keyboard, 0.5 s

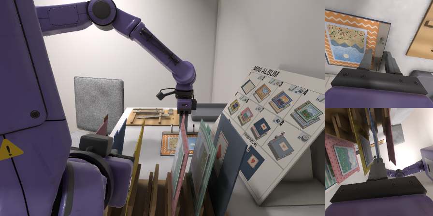R -89 185 313, -3 33 94, -98 -18 3, 1. L 78 321 761, 0 100 0, 4 0 100, 38. Base. Camera 348, 0 30 95, 100 0 0

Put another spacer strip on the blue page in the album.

R> x1 L> a27 r42 w35 l1
